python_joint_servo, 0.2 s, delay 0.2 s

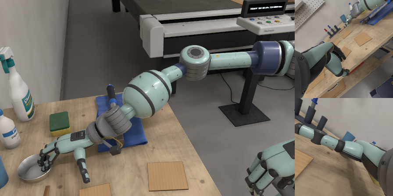R joints 91 18 -109 51 44 -36 71, 840 -171 5, 38 -3 -92, 92 -4 38, 86, tips 122 1 32, 21 98 127, 4 107 125, -12 103 121. L joints 98 44 -75 141 72 -96 84, 399 105 134, -1 0 -100, -98 17 1, 38, tips 15 -20 124, 21 -73 125, 4 -74 125, -13 -74 122. Torso joints 343. Camera 714 343 555, -20 -81 -55, -97 25 -1
right.servo_j([1.582, 0.319, -1.905, 0.897, 0.765, -0.621, 1.248])
right.gripper.move(0.086)
right.move_thumb(0.122, 0.001, 0.032)
right.move_index(0.021, 0.098, 0.127)
right.move_middle(0.004, 0.107, 0.125)
right.move_ring(-0.012, 0.103, 0.121)
left.servo_j([1.709, 0.773, -1.302, 2.462, 1.262, -1.681, 1.465])
left.gripper.move(0.038)
left.move_thumb(0.015, -0.020, 0.124)
left.move_index(0.021, -0.073, 0.125)
left.move_middle(0.004, -0.074, 0.125)
left.move_ring(-0.013, -0.074, 0.122)
torso.move(0.343)

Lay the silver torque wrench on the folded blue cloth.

right.servo_j([1.594, 0.390, -1.892, 1.083, 0.658, -0.713, 1.359])
right.gripper.move(0.089)
right.move_thumb(0.122, 0.000, 0.032)
right.move_index(0.021, 0.102, 0.125)
left.servo_j([1.709, 0.774, -1.303, 2.463, 1.261, -1.681, 1.465])
left.move_middle(0.004, -0.073, 0.125)
left.move_ring(-0.012, -0.074, 0.121)
